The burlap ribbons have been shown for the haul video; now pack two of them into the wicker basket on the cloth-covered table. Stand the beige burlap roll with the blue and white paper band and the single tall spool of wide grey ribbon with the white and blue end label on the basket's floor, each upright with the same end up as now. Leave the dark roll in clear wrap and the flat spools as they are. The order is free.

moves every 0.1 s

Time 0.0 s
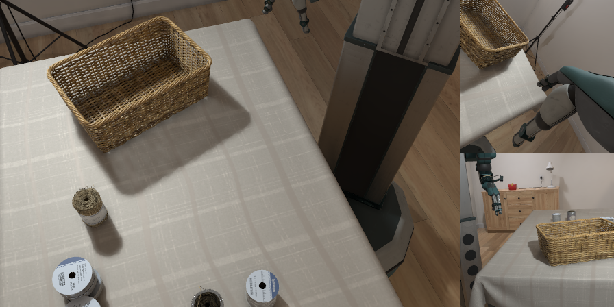C554 R530674474500600500425500566096t515488623i521606624m504606625e522544486

hold
R497501492500497500500
R493502480500493501500
R489503467499489502500
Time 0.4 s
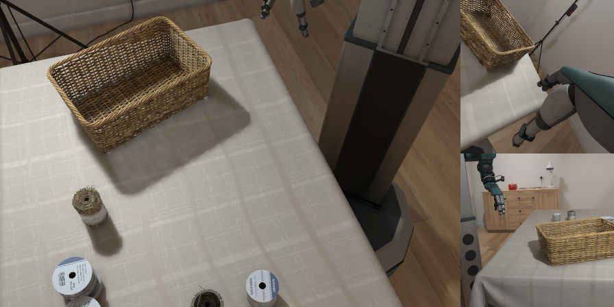C554 R528675469499600499420499560096t515488623i521606624m504606625e519546483

R485504457499485503500
R484505452498483504500
R483505450497483504500
R483505449497483505500
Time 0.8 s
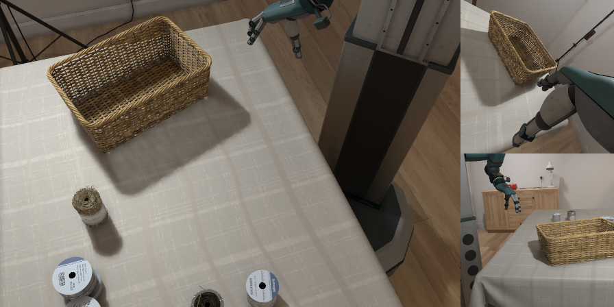C554 R521677449494600496408496539096t515488623i521606624m504606625e506552462

R483505448496483505500
R484505448495484505500
R484505448495485505500
R486505448495485505500
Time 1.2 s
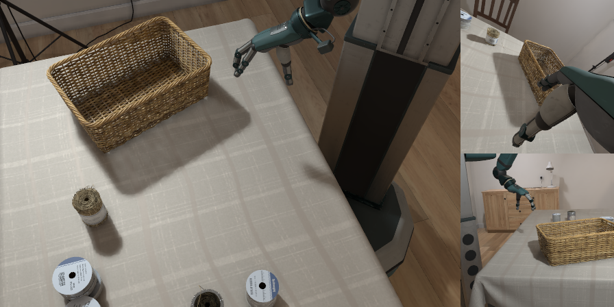C554 R513679427489599488402491517096t515488623i521606624m504606625e500555436

R487505448494486504500
R488505448494487504500
R489505448494488504500
R491506448493488504500
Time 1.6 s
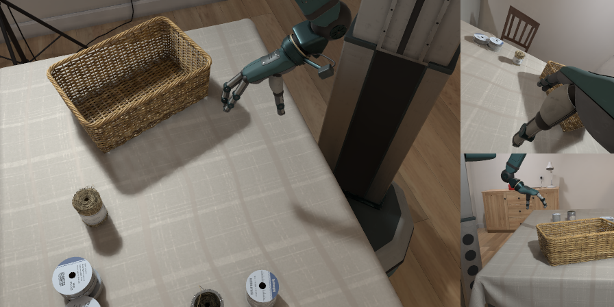C554 R508681405486596477401485498096t515488623i521606624m504606625e502557412

R493506447493488504500
R495506447494489503500
R496506447494489502500
R499506447494490502500
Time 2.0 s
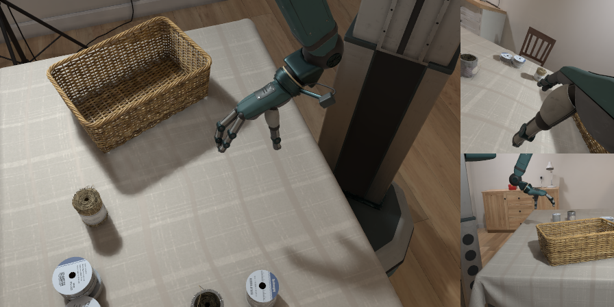C554 R505684382487593466403481483096t515488623i521606624m504606625e509559394

R501506447494490502500
R504506447494490502500
R506506448495490502500
R508507448495490501500
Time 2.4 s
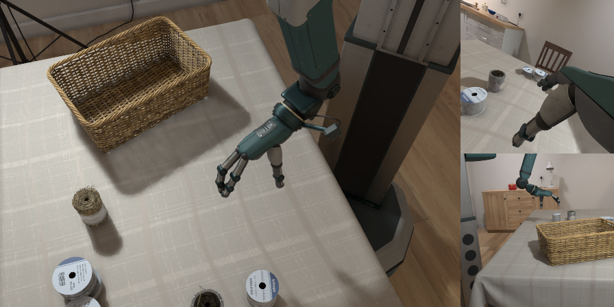C554 R506686359490590457407476471096t515488623i521606624m504606625e518562380

R508509448496490501500
R507511449497490501500
R507514450498491500500
R506517459499493499500
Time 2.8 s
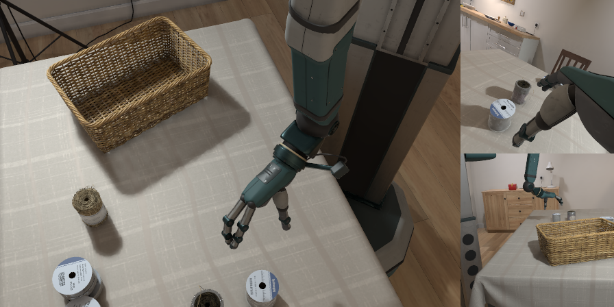C554 R509692337496588453412474459096t515488623i521606624m504606625e527566370

R504517471500495500500
R502513485500497500500
R501505494
hold
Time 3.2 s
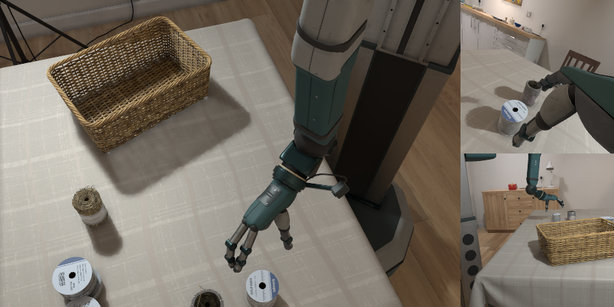C554 R510696331498588453414475456096t515488623i521606624m504606625e530571367

hold
R500502499t500501500i500499500m500499500
R500511493500499500500t500503501i500498501
R500522487500498500500t500511503i500492502m500494500
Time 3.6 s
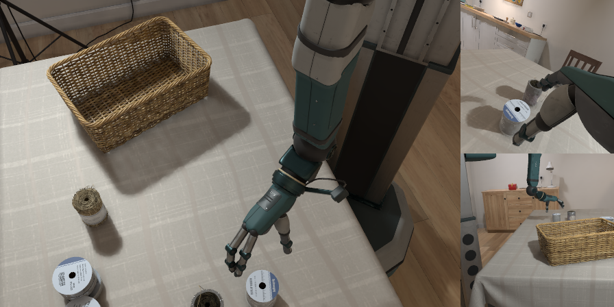C554 R510700329498588453414474455096t515490624i521604625m504605625e531572367

R500531482500498500500t500505501i500495501m500495500
R500534481500497500500t500508500i500491500m500490500
R500527485t500508499i500491499m500488500
R500518491t500502500i500499500m500498500
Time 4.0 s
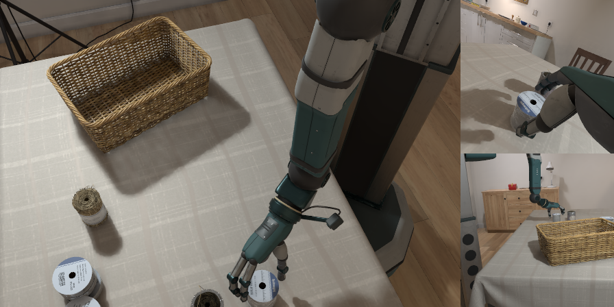C554 R510712322500588453416475452076t515501625i521592625m504593625e534585367

R500510495500499500500t500501500i500497500m500497500
Rt500511500i500488500m500488500
Rt500510500i500489500m500488500
Rt500509500i500489500m500488500
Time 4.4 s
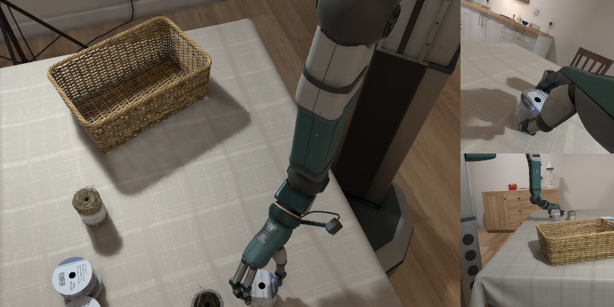C554 R510714321500588453416475452061t515507625i521584626m504583625e535588367

Rt500496500i500501500m500495500
Rt500504500i500498500m500499500
Rt500514499i500494499m500499499
R500494500t501522498i500488499m500496499
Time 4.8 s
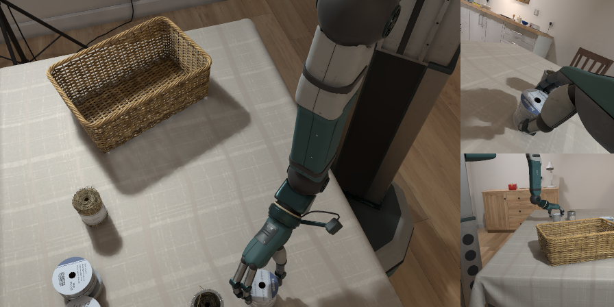C554 R510714321500588453416475452060t515507625i521583626m504582625e535588367

R500487500
R499476501t501520498i499486499m500491499
R498468503500501500500
R496464507500502500500
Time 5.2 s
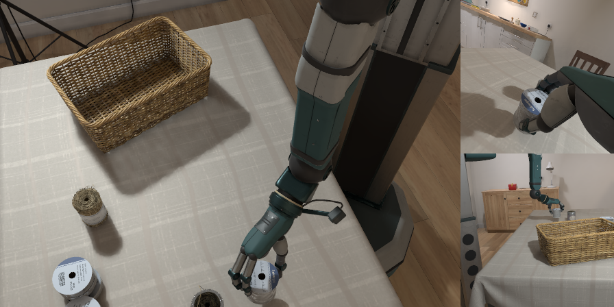C554 R509703322500588453416475453058t515509625i521582626m504582625e534578366

R494464510500502500500
R494471510500502500500
R495482509500502500500
R497491505
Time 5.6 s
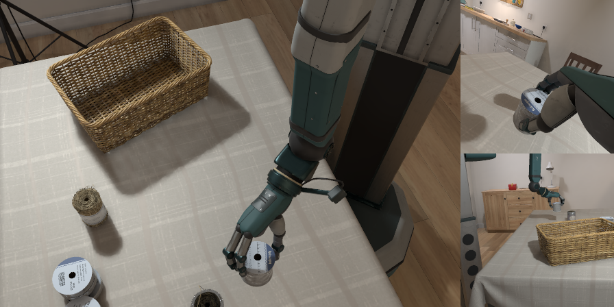C554 R507692327498588453414474455058t515509625i521582626m504581625e531566366

hold
hold
R500500500
R499498501
R496489507500502500500
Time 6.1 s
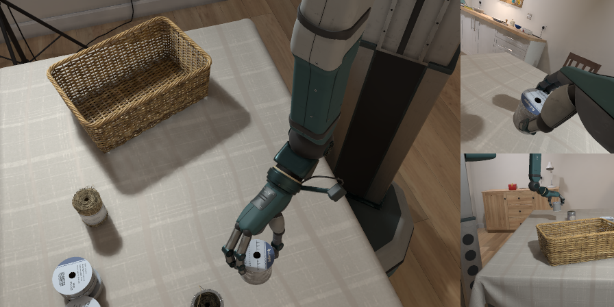C554 R507691327498588453414474456058t515509625i521582626m504581625e530565367

R492479514500504500500
R484477527500507500500
R478480539500510500500
R474485545500512499500
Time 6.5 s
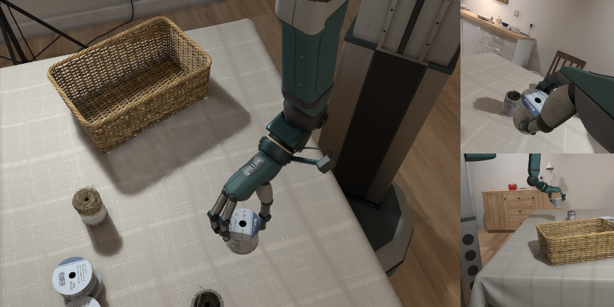C554 R499681340493588453409475466058t515509625i521582626m504581625e525557372

R473490546500512499500
R472493547500513500500
R472495548501513500500
R471496548501513500500
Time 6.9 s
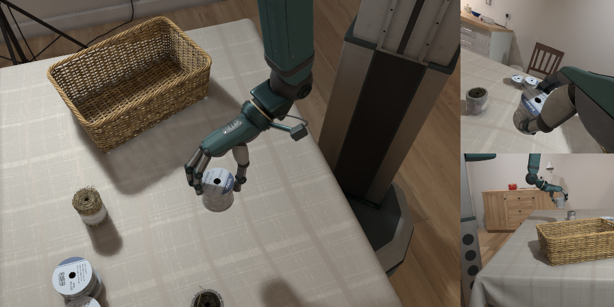C554 R488679360485588456404476484058t515509625i521582626m504581625e515553385

R471496549500513500500
R471496548500513500500
R472496548500513500500
R472496549500513500500
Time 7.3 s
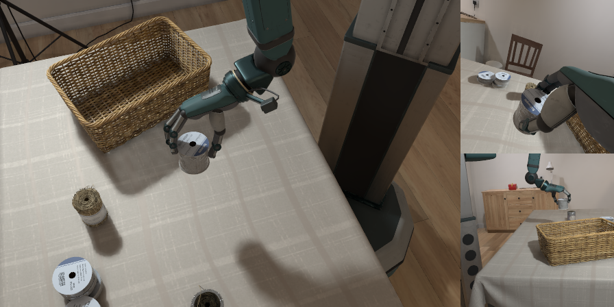C554 R475677381477588459403476503058t515509625i521582626m504581625e507551399

R472496549501513500500
R471496549501513499500
R472496549500513499500
R472495549500512500500
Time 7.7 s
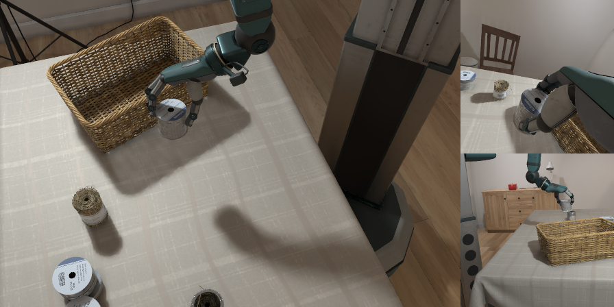C554 R464675401470589464405477521058t515509625i521582626m504581625e503549415

R472495549501512500500
R472496549500512500500
R472496549500511500500
R472496549501511500500
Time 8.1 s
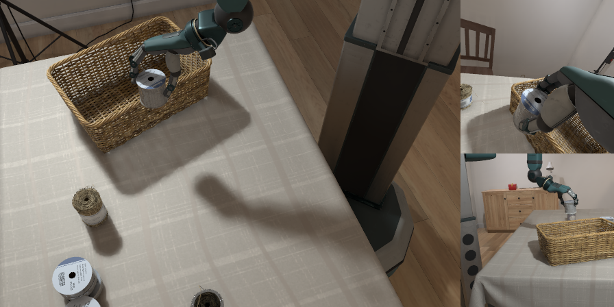C554 R451673422465589470410477537058t515509625i521582626m504581625e501547429

R472497549501510500500
R472500549500510500500
R473505549500509500500
R474514547501508500500
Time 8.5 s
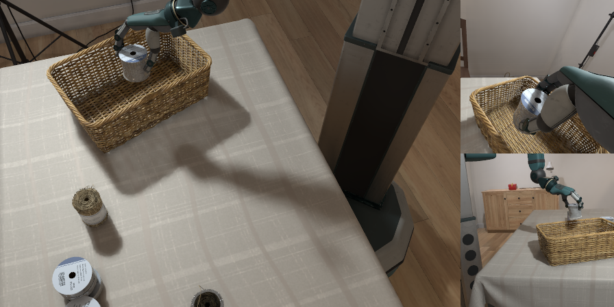C554 R439675442461589475416477549058t515509625i521582626m504581625e501548441

R476523543501507500500
R481535535500506501500
R486544526500505501500
R493550517
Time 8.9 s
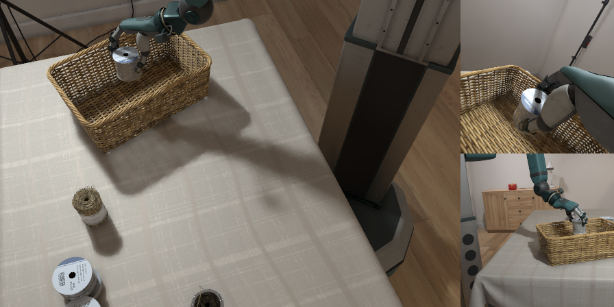C554 R431691456459589478420477556058t515509625i521582626m504581625e501564449

R498552509
R501546503
R501536501
R501525500
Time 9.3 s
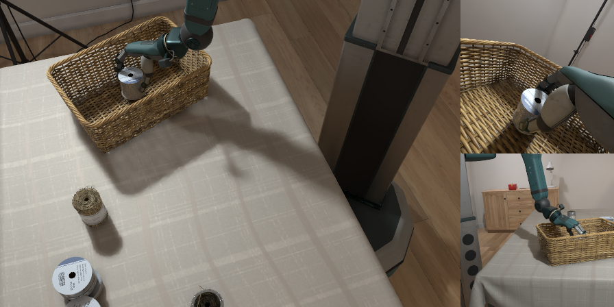C554 R431709457459589479421477556058t515509625i521582626m504581625e503585449

R501517501500500500500t500516499i500490499m501494499
R501509501t500505500i500497500m500498500
R501504500t500499500i500501500m500501500
Rt500497500i500503500m500503500
R500499500t500495500i500505500m500505500
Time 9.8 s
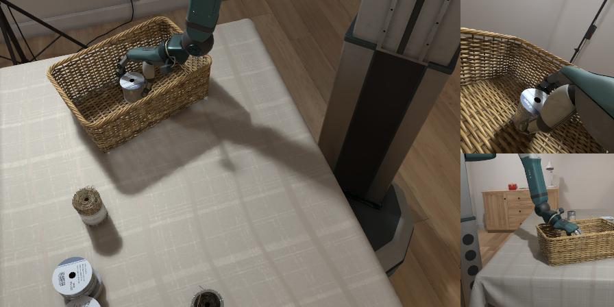C554 R431712457459589479421477556062t515507625i521584626m504583626e505590449

Rt500484499i499515499m500518499
R500499500t500488500i500515500m500515500
Rt500494500i500509500
Ri500502500m500502500
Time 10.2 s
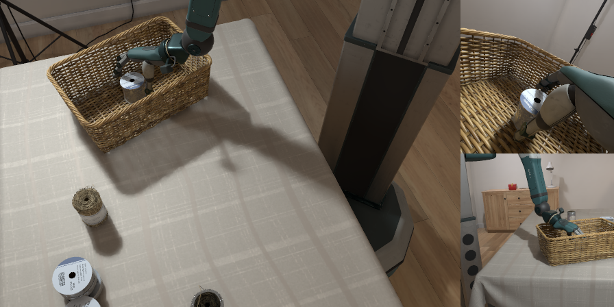C554 R431712457459589479421477556091t515493625i521599626m504599625e505590449

R500497500t500495499i500506499m500507500
R500486500
R500473499i500505499
R500460495500499500500
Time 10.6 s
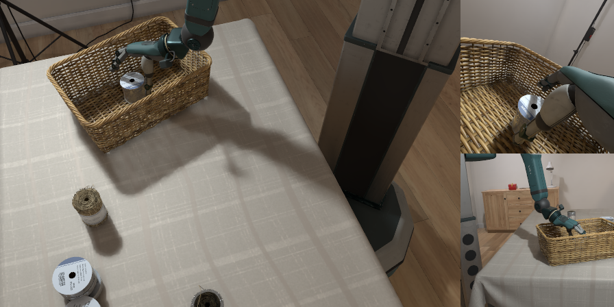C554 R431706457459589479421477556096t515489623i521605624m504605626e503583449

R499453489500498500500t500499500
R498453480500496500500t500499500
R498459469500494499500
R497469458500492499500
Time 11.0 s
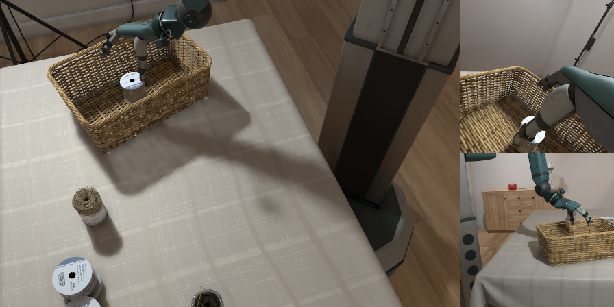C554 R431687449460589477418476552096t515488623i521606624m504606625e500563446

R497480451500491500500
R497490447499491500500
R497498445499490500500
R496503445500490501500
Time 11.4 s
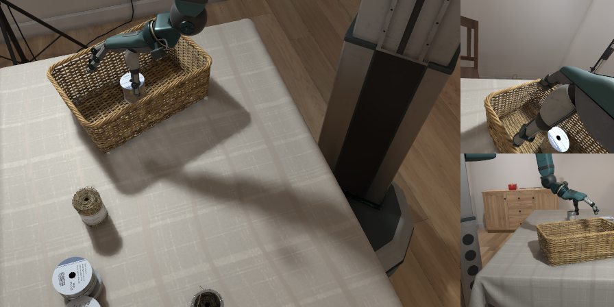C554 R429681428464589471411477540096t515488623i521606624m504606625e500558434

R497506445499490501500
R497507445499491502500
R498508446499491502500
R497509446499491502500
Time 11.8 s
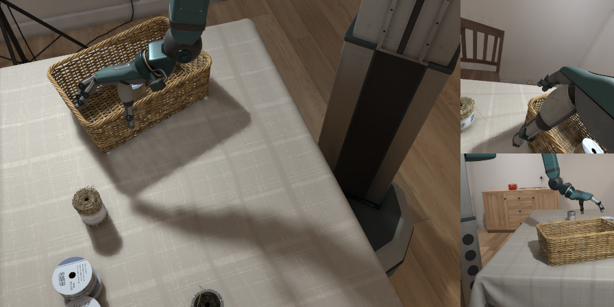C554 R428684405466588466407475527096t515488623i521606624m504606625e500563421

R497510447498492502500
R496513448498492502500
R496515451498492502500
R496517462499494502500
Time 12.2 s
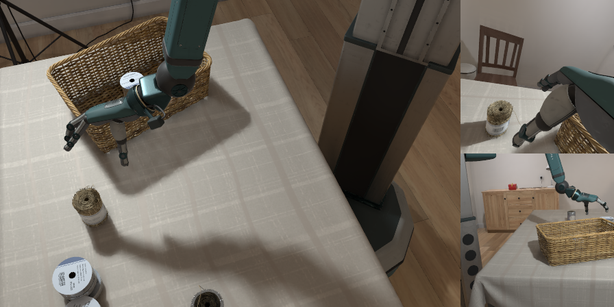C554 R426690382468586460405473517096t515488623i521606624m504606625e503572411

R496516475499496501500
R498510488
R500503496
hold
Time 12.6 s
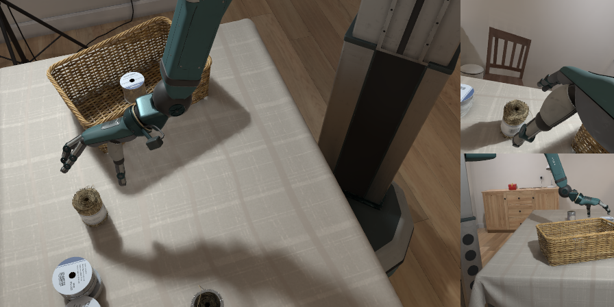C554 R425694376469586458405472513096t515488623i521606624m504606625e504579408

hold
R496511495500499501500t500501500
R492523489t500505501i500497501m500499500
R490532486500498500500t500508501i500496501m500496500
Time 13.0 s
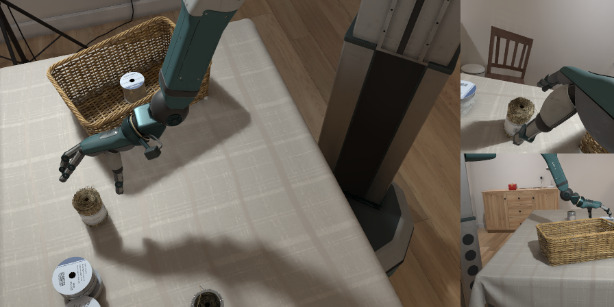C554 R423699373469585458405472512096t515490623i521605624m504606625e506586407

R490533485500498500500t500513501i500490501m500490500
R492527488t500514500i500487500m500488500
R494518492t500512500i500489500m500488500
R497509496t500513500i500489500m500488500
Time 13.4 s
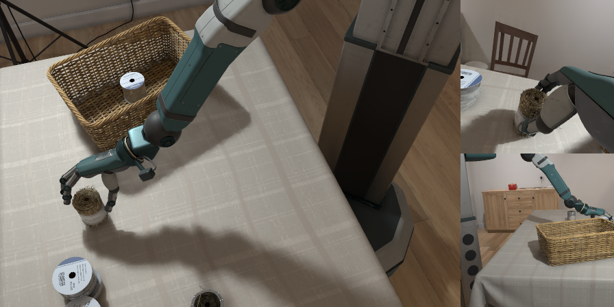C554 R419711367470585457405472510068t515507624i521590626m504591625e514606408

R499504499t500514500i500488500m500488500
R500501500500500500500t500507500i500489500m500488500
Rt500501500i500500499m500496500
Rt500509499i500497500m500501499
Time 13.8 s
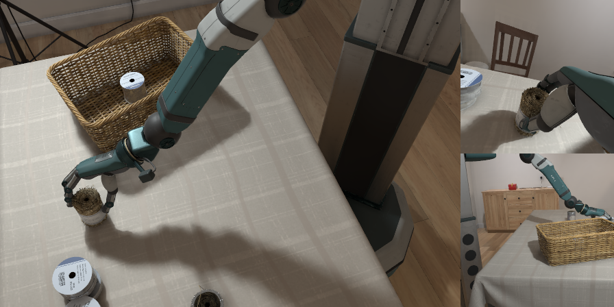C554 R419711367470585457405472510057t515511625i521584625m504582626e515608408

Rt501518498i499492500m501499499
Rt501522497i499488500m501496499
R499497500t500519497i499487499
R499491500t500520497i500486499m500493499
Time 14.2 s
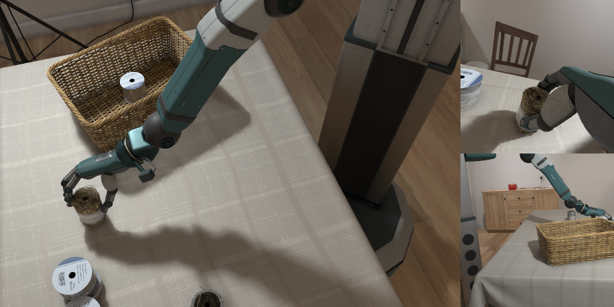C554 R419710367470585457405472510054t515514624i521584625m504584625e515608408

R500483501
R500472501
R500465504
R499462509500501500500
